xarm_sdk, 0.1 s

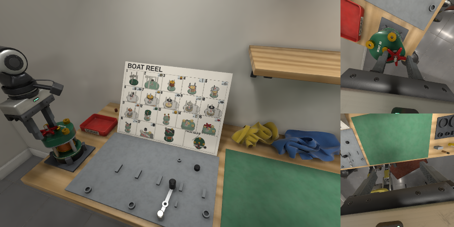R 370 -330 362, 0 0 -100, 0 -100 0, 110. L 411 474 149, 0 0 -100, -100 -10 0, 46. Base. Head 13 36. Camera 125 20 481, 79 18 -58, 23 -97 0
right.set_servo_cartesian([369.8, -330.1, 362.4, -180.0, 0.0, 0.0])
right.set_gripper_position(850)
left.set_servo_cartesian([411.0, 474.3, 149.1, 179.9, -0.1, -84.4])
left.set_gripper_position(354)
base.move(0.0, 0.0, 0.0)
head.move(13.1, 35.6)

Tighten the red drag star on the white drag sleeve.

right.set_servo_cartesian([369.9, -330.1, 362.7, -180.0, 0.0, 0.0])
left.set_servo_cartesian([410.9, 474.1, 149.1, 179.9, -0.1, -89.9])
left.set_gripper_position(282)
base.move(-0.1, 0.1, 0.0)
